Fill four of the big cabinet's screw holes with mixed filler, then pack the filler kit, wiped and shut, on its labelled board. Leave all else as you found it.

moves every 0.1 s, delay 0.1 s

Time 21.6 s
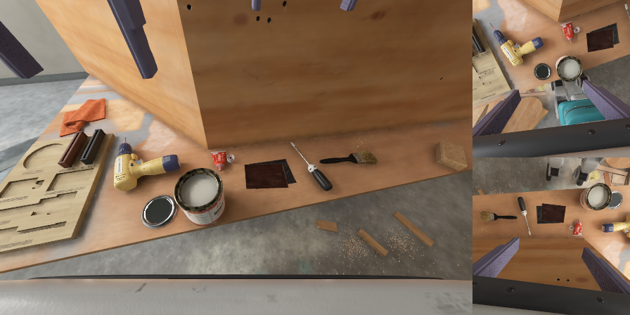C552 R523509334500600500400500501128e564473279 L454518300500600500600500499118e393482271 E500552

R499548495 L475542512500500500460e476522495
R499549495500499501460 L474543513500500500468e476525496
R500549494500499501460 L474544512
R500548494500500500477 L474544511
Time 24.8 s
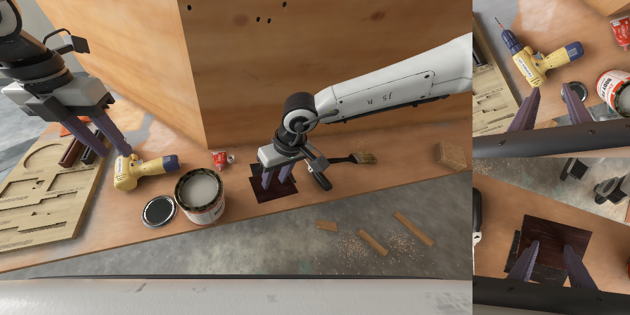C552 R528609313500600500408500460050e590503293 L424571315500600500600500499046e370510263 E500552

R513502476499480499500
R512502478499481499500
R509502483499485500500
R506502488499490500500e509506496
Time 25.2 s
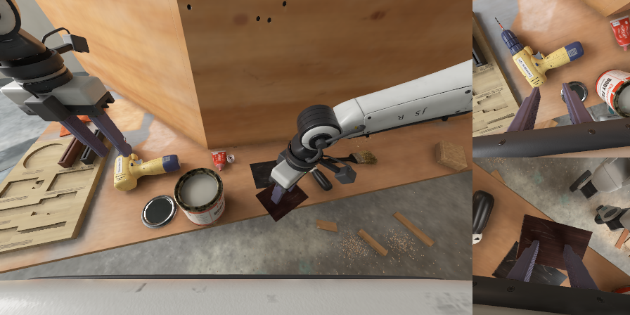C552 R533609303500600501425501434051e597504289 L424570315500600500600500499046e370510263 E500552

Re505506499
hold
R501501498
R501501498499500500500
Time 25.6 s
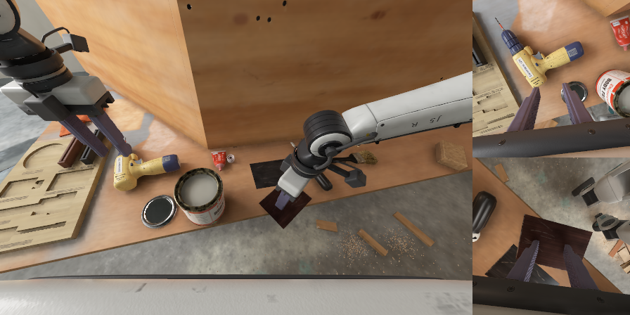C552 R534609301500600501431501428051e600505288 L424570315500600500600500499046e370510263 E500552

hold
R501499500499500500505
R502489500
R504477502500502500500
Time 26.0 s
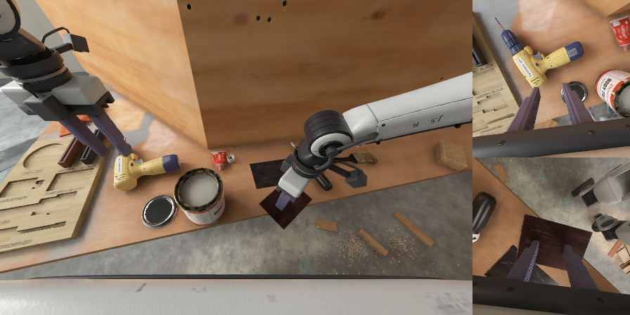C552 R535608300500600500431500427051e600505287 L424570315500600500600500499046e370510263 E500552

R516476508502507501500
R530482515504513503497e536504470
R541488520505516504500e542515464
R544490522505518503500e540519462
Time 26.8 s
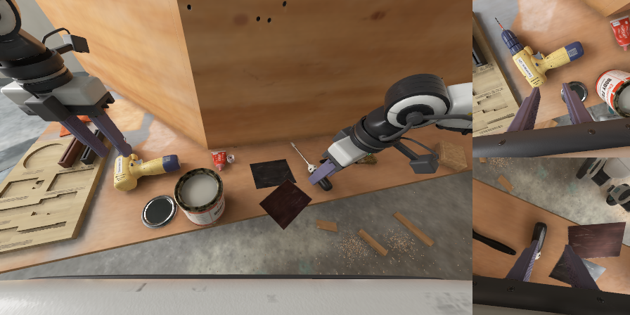C552 R561595313493599513409500458052e625514261 L424570315500600500600500499046e370510263 E500552

R509498505
hold
R500500500500500499500
hold
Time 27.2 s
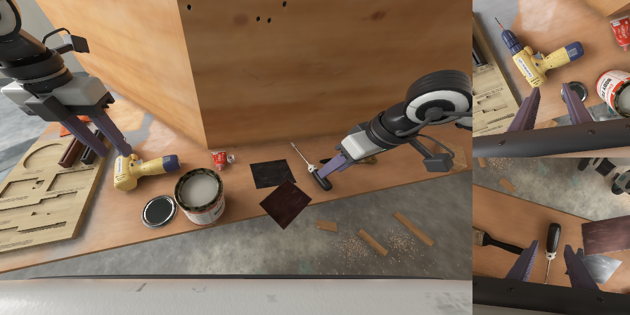C552 R567594316493598516406499466053e628516256 L424570315500600500600500499046e370510263 E500552

hold
hold
R498513500
R496525500500501500500
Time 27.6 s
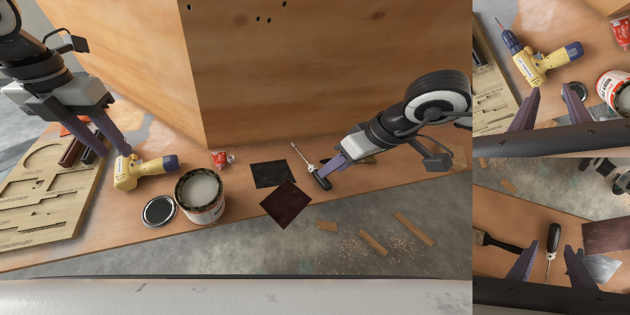C552 R567595316494598517406500466053e628516257 L424570315500600500600500499046e370510263 E500552

R497528500
R499524500
R500517500
R500510500e501509501
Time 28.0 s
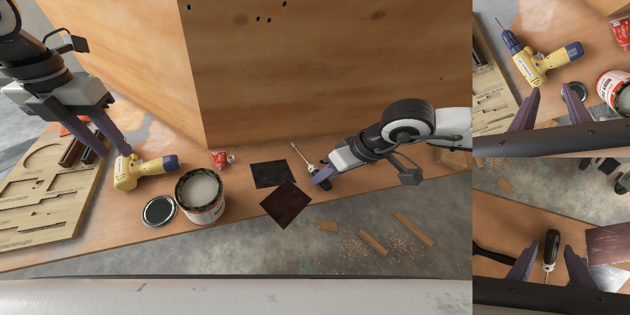C552 R566606316494599516406500467053e627519260 L424570315500600500600500499046e370510263 E500552

hold
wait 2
R500500500
R500500500500500500460
R500500500500500500460
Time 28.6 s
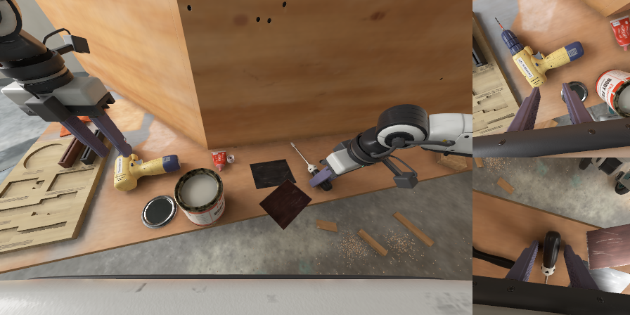C552 R566608316494598517406500467053e627521260 L424570315500600500600500499046e370510263 E500552

R500500500500500500460
hold
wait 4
R500500500500500500465
hold
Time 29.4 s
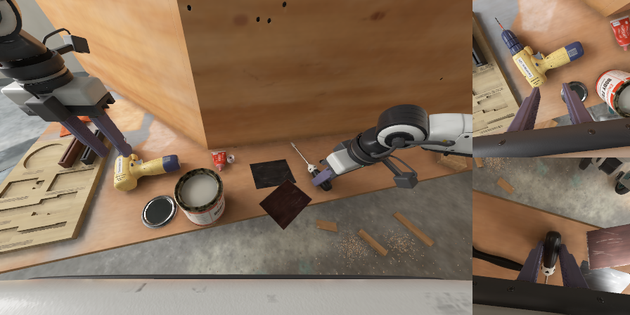C552 R566608316494598517406500467032e627521260 L424570315500600500600500499046e370510263 E500552

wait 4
R500487500
R498474499499501500500
R489465494497502500500
R478462488494504501500
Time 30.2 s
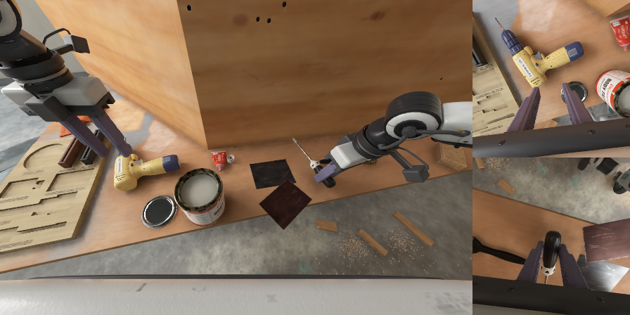C552 R565601315494599515405500468032e627520259 L424570315500600500600500499046e370510263 E500552

R468464483491506501500e484477520
R461468480490507501500e478474525
R458469478489508501500e476474525
R458468478489508502500
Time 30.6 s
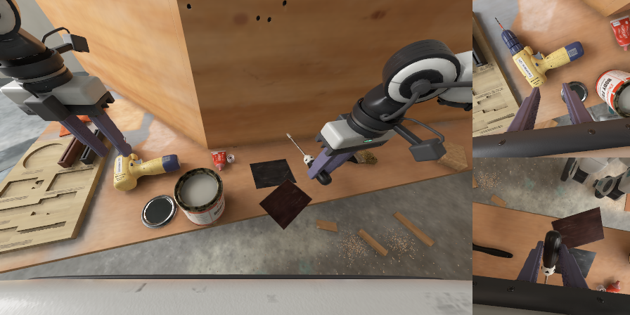C552 R550584307494600503403495477032e621510267 L424570315500600500600500499046e370510263 E500552

R458468478489508502500
R458469478488508502500
R458469478488508502500e471480517
R458470478488507502500e469480515
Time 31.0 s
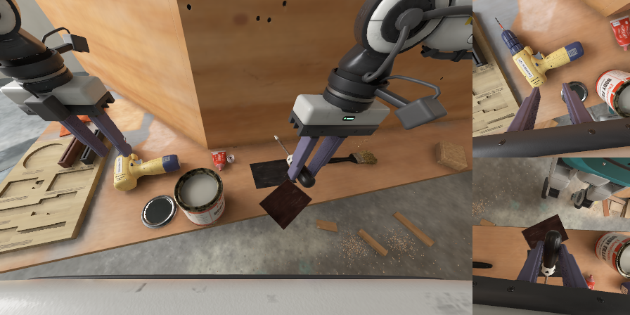C552 R531570298491599487401490491032e608500277 L424570315500600500600500499046e370510263 E500552

R457471477487506501500
R456473477486505500500
R456475476485503499500
R455476475483501498500e456493518
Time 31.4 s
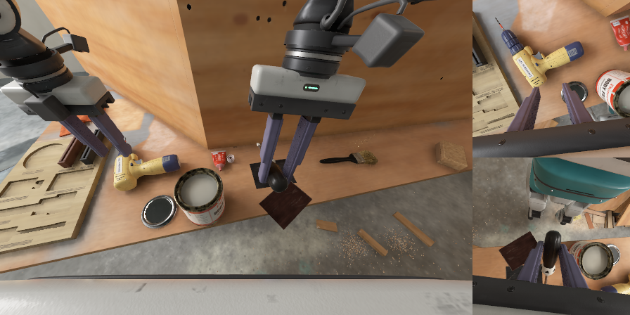C552 R512558287490594468401490502032e593492285 L424570315500600500600500499046e370510263 E500552

R455477474482501498500e453496516
R455477474482501498500e453501515
R455477474482501498500e453505513
R455477475483501498500e452508510
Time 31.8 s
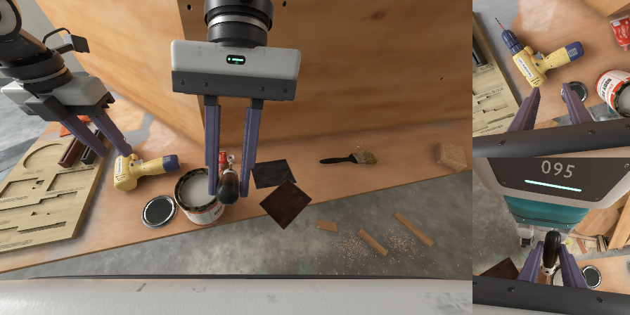C552 R492547276493582443400495505032e572491293 L424570315500600500600500499046e370510263 E500552

R457480477483500498500e454512508
R461485482484500498500e458515506
R474505496489501499500e472518506
R489525511495501500500
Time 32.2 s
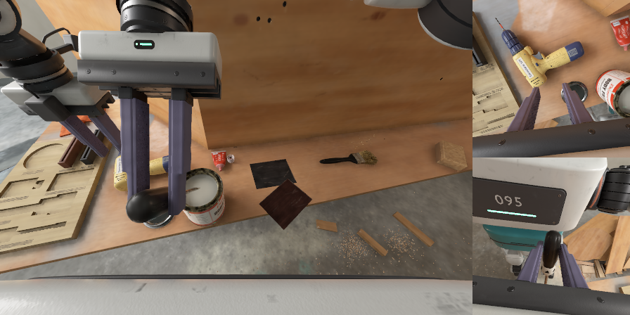C552 R474540267496566425400500505032e550496297 L424570315500600500600500499046e370510263 E500552

R498530517
R501528517
R501523513
R501516509
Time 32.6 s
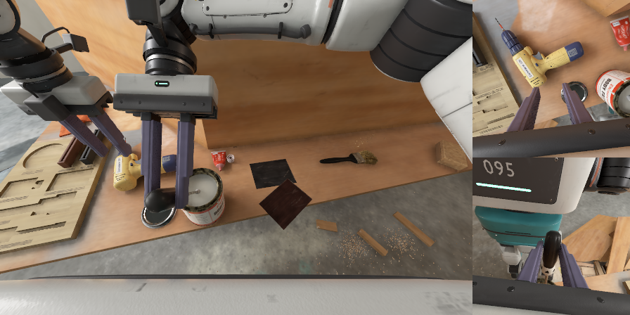C552 R472552274495564423400500506032e546505300 L424570315500600500600500499046e370510263 E500552

R500505503
R500494497
R499483491e501487496
R499477487e502484495
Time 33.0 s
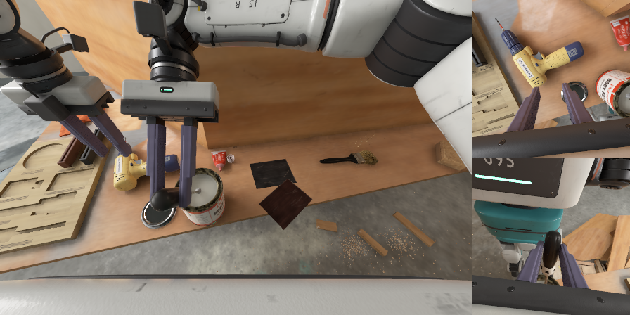C552 R472553274495564424400500506032e546506300 L424570315500600500600500499046e370510263 E500552

R500475486e502485495
R501475486e503487495
R503479491501502499500e507487495
R508484497502504499500e514486495
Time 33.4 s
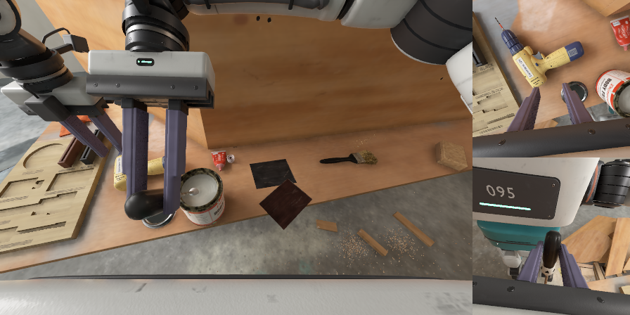C552 R473542269495565424400500507032e547499298 L424570315500600500600500499046e370510263 E500552

R518492508505507499500
R527501519509511497500
R533510527511513496500
R535519531511514496500
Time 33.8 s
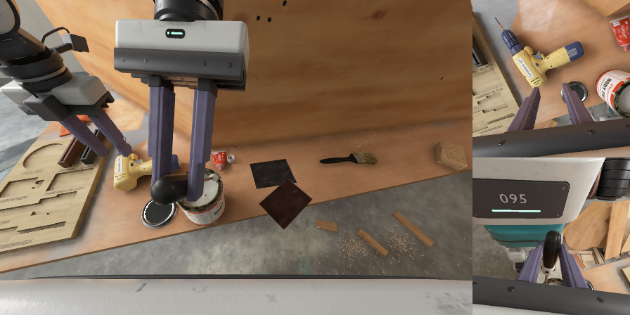C552 R482540274487573433402502520032e559493295 L424570315500600500600500499046e370510263 E500552

R532528529511513496500e539495491
R529535526510511496500e532498492
R526541524509510497500e528504494
R524544523508510497500e525508496
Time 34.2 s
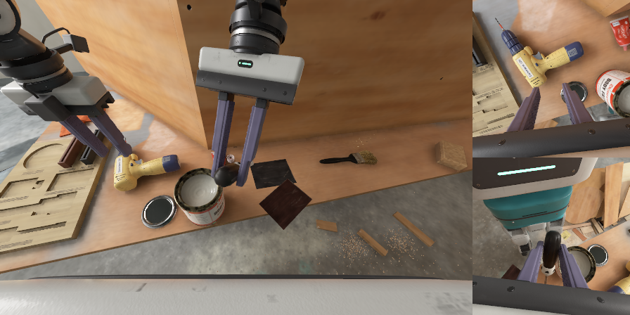C552 R496554286480583448408502539032e576491292 L424570315500600500600500499046e370510263 E500552

R524544521508509497500e522509497
R522543519508508497500e519508497
R517538515506507498500e514508498
R512532511504505499500e508508500
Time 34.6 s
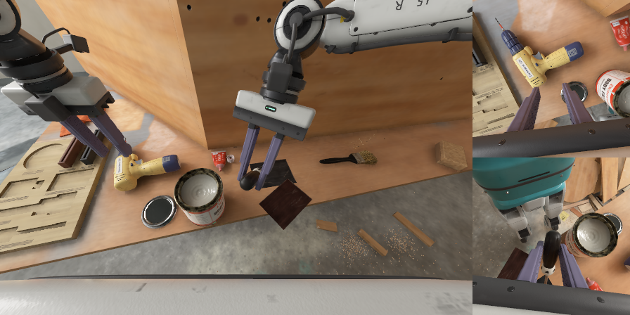C552 R506574295477589461414501552032e587496290 L424570315500600500600500499046e370510263 E500552

R507525507503503499500
R503520503
R500514499
R498510496
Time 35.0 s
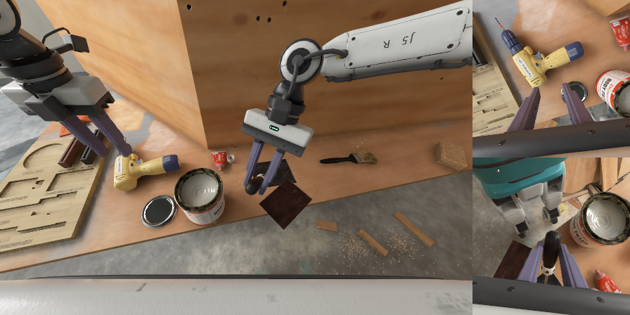C552 R508585297477591465417500555032e589499291 L424570315500600500600500499046e370510263 E500552

R496505493
R494501491
R494500490
R494500490
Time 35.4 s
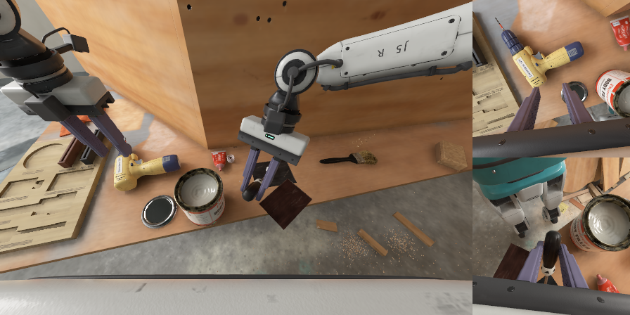C552 R506586294477591465417500555032e588499292 L424570315500600500600500499046e370510263 E500552

R494497491
R495493492
R496485495
R498479497e500488494
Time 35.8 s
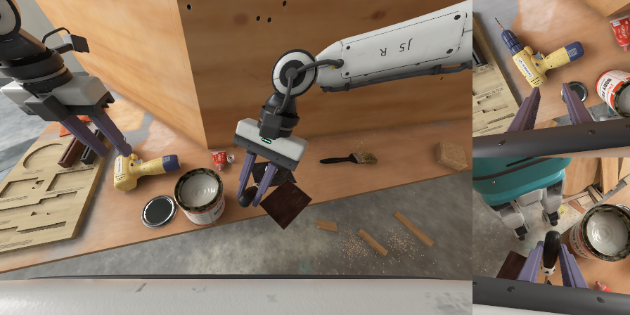C552 R504584290477591465416500555032e587498292 L424570315500600500600500499046e370510263 E500552

R499481499
R499487499
R499494500
R500498500
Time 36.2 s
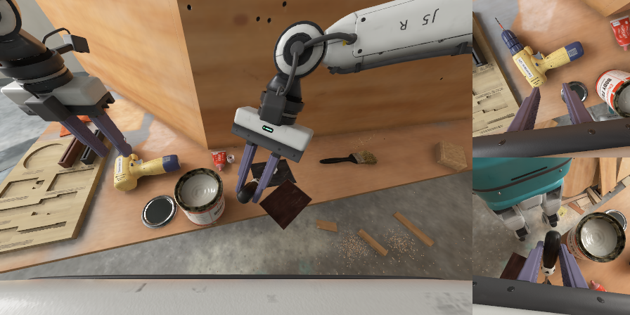C552 R503577290477591465417500555032e587495290 L424570315500600500600500499046e370510263 E500552

hold
hold
R508502504501504498500
R517505508502508496500
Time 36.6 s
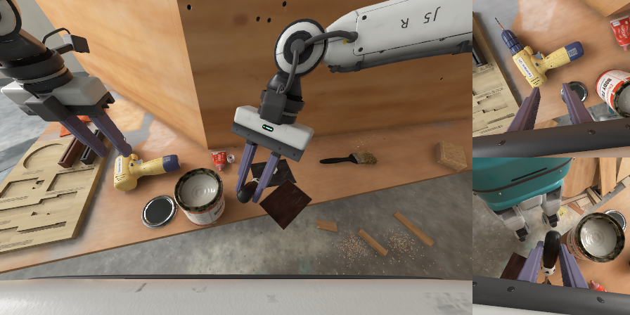C552 R505577290477591466418501557032e588494289 L424570315500600500600500499046e370510263 E500552

R530509514504513493500
R540513520505517489500e517488483
R545514522506520488500e515488482
R547514522506521488500e518497485
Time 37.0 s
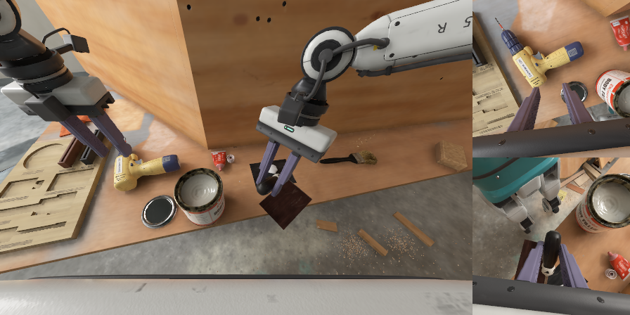C552 R519582297482595476432506573032e594492284 L424570315500600500600500499046e370510263 E500552

R548514523506520488500e522508489
R548514522506520487500e524517492
R548514522506521487500e524522494
R548514522506521487500e522524495
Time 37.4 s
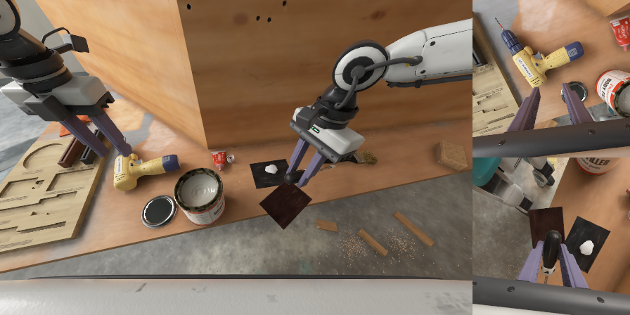C552 R540588307494599488460508591032e604494278 L424570315500600500600500499046e370510263 E500552

R549514522506521487500e518521495
R548514522507520488500e515520495
R545515520506519489500e510517497
R539518517505517490500e507518500
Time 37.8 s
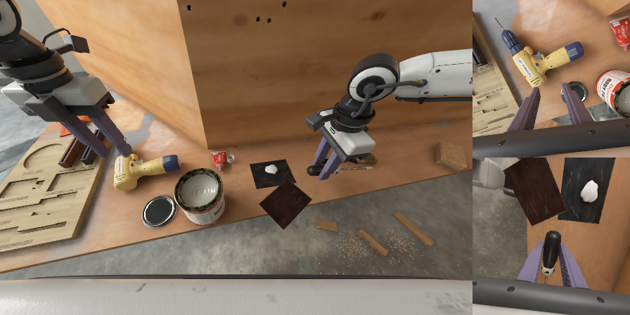C552 R561595316509600497492504600032e612505276 L424570315500600500600500499046e370510263 E500552

R525524511503510493500e503518504
R510529505502504497500
R502523502501501499500
R500513500
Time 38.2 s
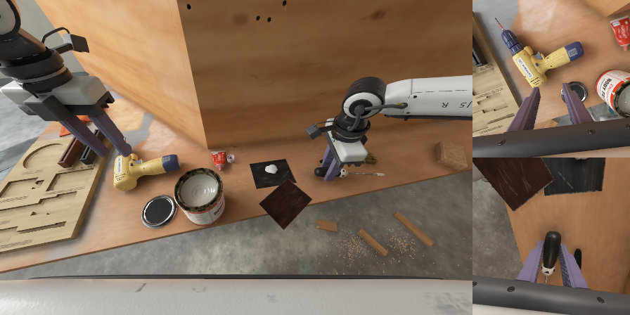C552 R571606320517599499506500600032e614512277 L424570315500600500600500499046e370510263 E500552

R500505500
hold
R499500500
hold
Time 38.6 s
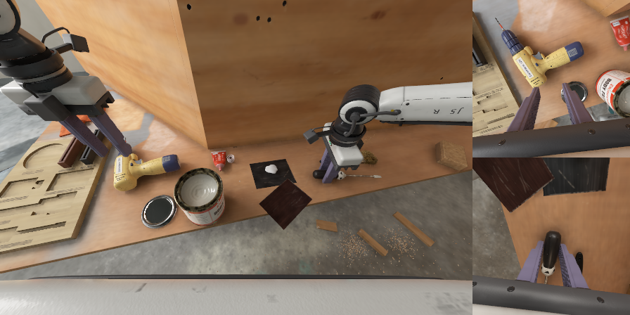C552 R571608320517599499506500600032e614513278 L424570315500600500600500499046e370510263 E500552

hold
hold
R500500500500500500526
hold
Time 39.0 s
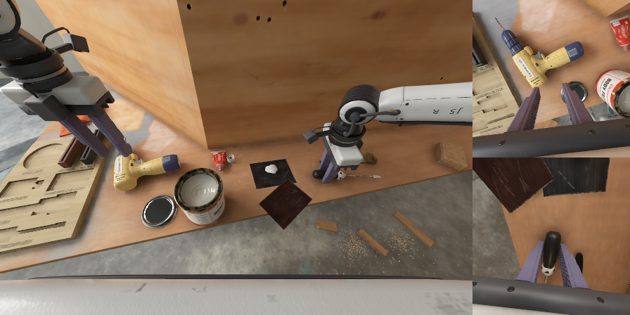C552 R571608320517599499506500600032e614513278 L424570315500600500600500499046e370510263 E500552

hold
hold
hold
hold
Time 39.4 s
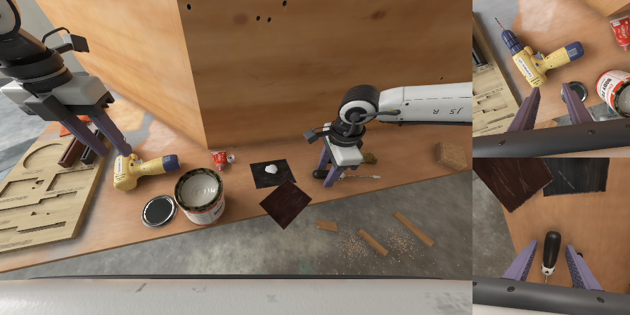C552 R571608320517599499506500600058e614513278 L424570315500600500600500499046e370510263 E500552

hold
hold
hold
hold
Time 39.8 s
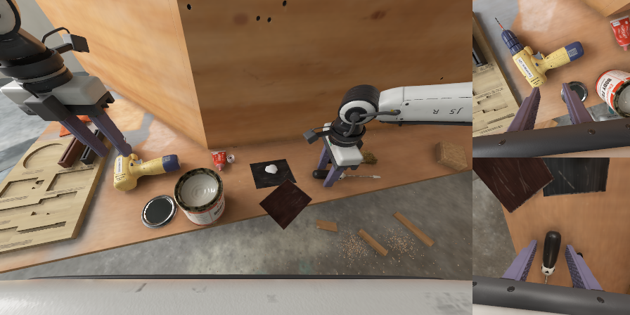C552 R571608320517599499506500600058e614513278 L424570315500600500600500499046e370510263 E500552

R500489500
R499471500
R490465501500494500500
R474474502499485500500
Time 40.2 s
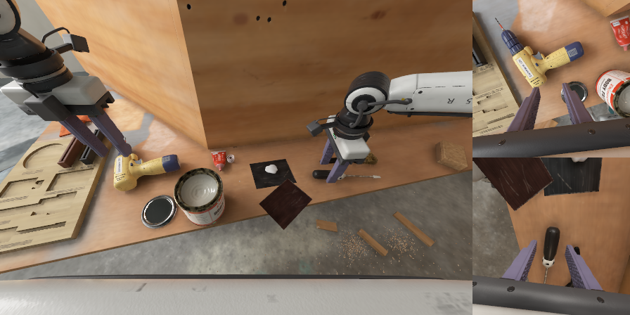C552 R570600320517599499505500600058e614511276 L424570315500600500600500499046e370510263 E500552

R460486505499477500500e477487519
R451495507499472501500e469491525
R446499507499469501500e466495526
R445501506499468501500
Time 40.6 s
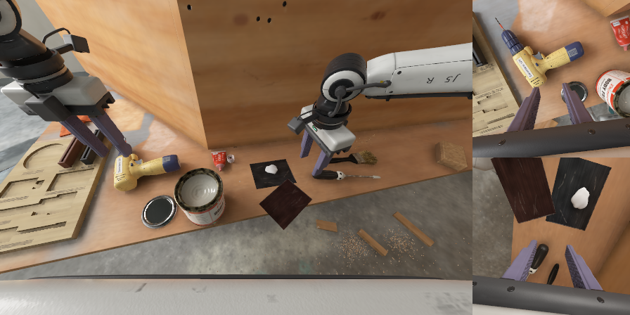C552 R551594323516599504468501595058e606506283 L424570315500600500600500499046e370510263 E500552

R445500507499468501500
R444500507499468502500
R444500507499469502500
R445500506499469502500e461503516
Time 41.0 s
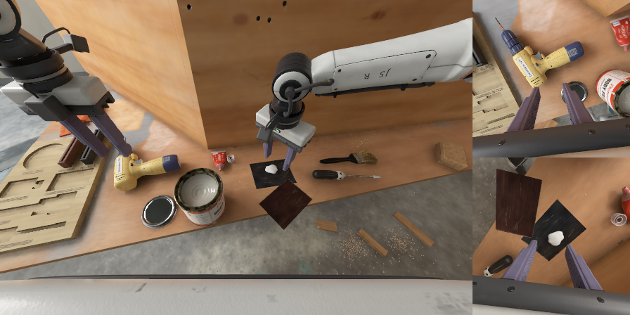C552 R526594326511599509426502567058e589506294 L424570315500600500600500499046e370510263 E500552

R445500506499468502500e461503513
R444500506499468501500
R445501506499468501500
R446500506500469502500
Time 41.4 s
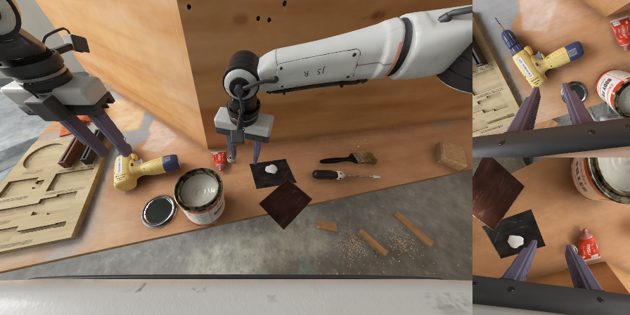C552 R501594329505599510403502524058e570509301 L424570315500600500600500499046e370510263 E500552

R453500505500473502500
R467500503500481501500
R482500502500489501500
R493500502
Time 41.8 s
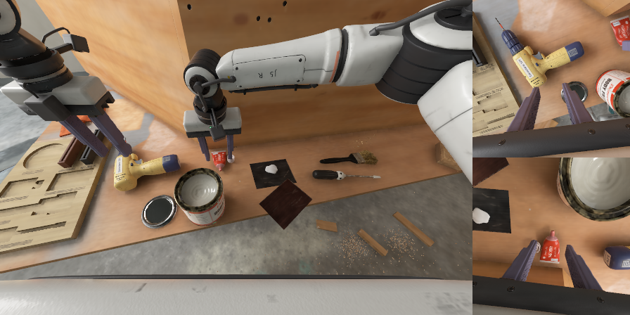C552 R483594330500600510401501489058e555513303 L424570315500600500600500499046e370510263 E500552

R499500501
hold
hold
R502513499500499500500
